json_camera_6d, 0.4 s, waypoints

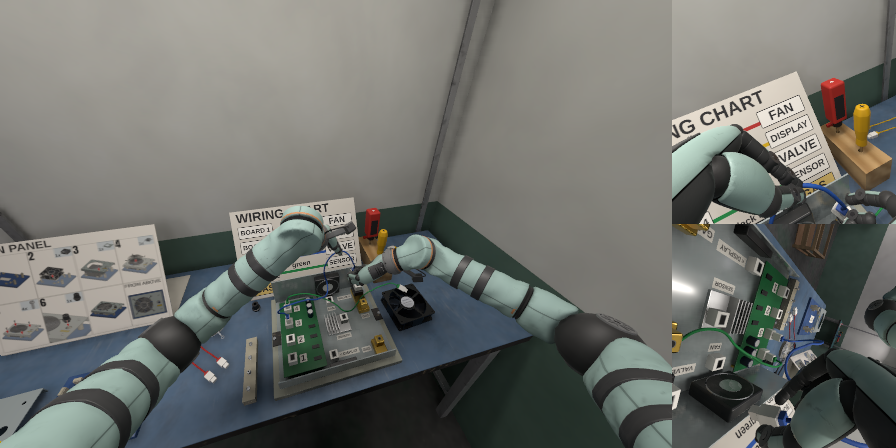R 53 137 637, -43 8 90, -78 46 -42, 14, tips 13 20 104, 13 57 105, 5 36 61. L 5 68 580, 46 65 60, 25 55 -80, 0, tips 14 -34 105, 17 -42 105, 5 -38 53. Base. Camera 643, 0 -82 -57
{"right": {"position": [0.053, 0.137, 0.637], "rotation": [0.446, 0.885, 0.135, -0.783, 0.458, -0.421], "gripper": 0.014, "thumb": [0.013, 0.020, 0.104], "index": [0.013, 0.057, 0.105], "middle": [0.005, 0.036, 0.061]}, "left": {"position": [0.005, 0.068, 0.580], "rotation": [0.850, -0.519, -0.087, 0.254, 0.550, -0.796], "gripper": 0.000, "thumb": [0.014, -0.034, 0.105], "index": [0.017, -0.042, 0.105], "middle": [0.005, -0.038, 0.053]}, "base": [0.000, 0.000, 0.000]}

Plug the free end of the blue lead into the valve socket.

{"right": {"position": [0.050, 0.137, 0.642], "rotation": [0.445, 0.885, 0.135, -0.784, 0.459, -0.418], "gripper": 0.015, "thumb": [0.012, 0.021, 0.104], "index": [0.013, 0.057, 0.105], "middle": [0.005, 0.036, 0.062]}, "left": {"position": [0.005, 0.068, 0.580], "rotation": [0.850, -0.519, -0.087, 0.254, 0.550, -0.796], "gripper": 0.000, "thumb": [0.014, -0.046, 0.100], "index": [0.016, -0.029, 0.100], "middle": [0.005, -0.038, 0.053]}, "base": [0.000, 0.000, 0.000]}
